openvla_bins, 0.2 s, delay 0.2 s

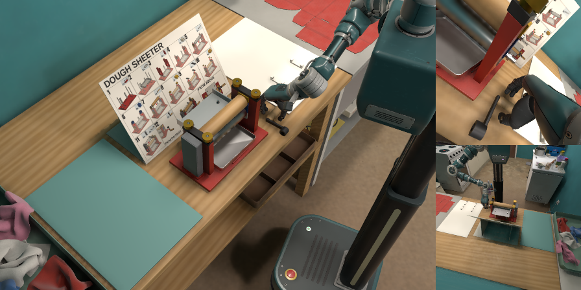R 183 -106 1579, -1 61 80, -81 -47 35, 45, tips 15 17 124, 24 77 125, 6 78 125, -10 40 66, -22 39 60. Base. Camera 1220, 0 -60 -80

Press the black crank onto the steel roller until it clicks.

128 128 128 128 128 128 80 128 131 128 128 126 128 128 126 128 128 128 128 128 128 128 128 128 128
